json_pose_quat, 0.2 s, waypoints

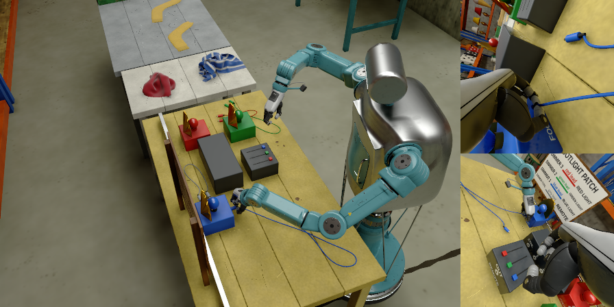R 447 -206 1034, 0 0 -100, 71 70 0, 13, tips 17 27 107, 17 67 108, 6 44 74. L 637 85 832, 37 10 -92, -25 97 0, 0, tips 19 -38 104, 20 -53 107, 6 -45 63. Base. Camera 639 1074 2159, 0 -70 -71, -100 6 -6
{"right": {"position": [0.447, -0.206, 1.034], "rotation": [0.001, 0.386, 0.923, 0.000], "gripper": 0.013, "thumb": [0.017, 0.027, 0.107], "index": [0.017, 0.067, 0.108], "middle": [0.006, 0.044, 0.074]}, "left": {"position": [0.637, 0.085, 0.832], "rotation": [0.192, -0.124, 0.973, 0.026], "gripper": 0.000, "thumb": [0.019, -0.038, 0.104], "index": [0.020, -0.053, 0.107], "middle": [0.006, -0.045, 0.063]}, "base": [0.000, 0.000, 0.000]}

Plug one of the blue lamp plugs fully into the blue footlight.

{"right": {"position": [0.449, -0.205, 1.033], "rotation": [0.000, 0.386, 0.923, -0.001], "middle": [0.006, 0.043, 0.074]}, "left": {"position": [0.649, 0.093, 0.837], "rotation": [0.198, -0.130, 0.971, 0.027], "thumb": [0.020, -0.050, 0.099], "index": [0.022, -0.040, 0.099], "middle": [0.007, -0.044, 0.063]}}
